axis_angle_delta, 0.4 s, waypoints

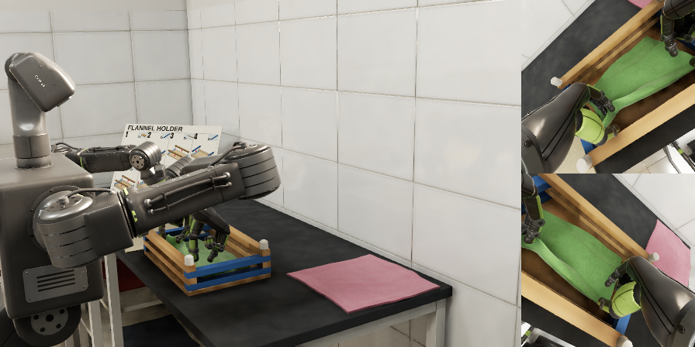R 385 68 62, -25 7 -97, 97 5 -25, 13, tips 15 27 124, 15 66 125, 7 44 71, -10 40 63, -22 39 58. L 373 247 64, -29 -7 -95, -95 11 29, 25, tips 15 -25 124, 24 -65 125, 6 -66 126, -10 -40 65, -22 -40 58. Base. Camera -138 -1168 549, 47 85 -21, 87 -49 -3

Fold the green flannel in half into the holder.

right position: 1.8 -0.1 3.7; rotation: 0.02 -1.00 0.00 4.6; gripper: 1.2; thumb: 0.0 0.1 0.0; index: 0.0 -0.1 0.0; middle: -0.1 0.0 0.3; ring: 0.0 0.0 0.2; little: 0.1 0.0 0.0
left position: 1.7 0.0 3.6; rotation: 0.01 -1.00 0.00 5.1; gripper: 2.4; thumb: 0.0 -0.3 0.0; index: -0.1 -0.3 0.0; middle: 0.0 0.2 -0.1; ring: 0.0 0.0 0.1; little: 0.0 0.0 0.1
base: 0.0 -0.1 0.0
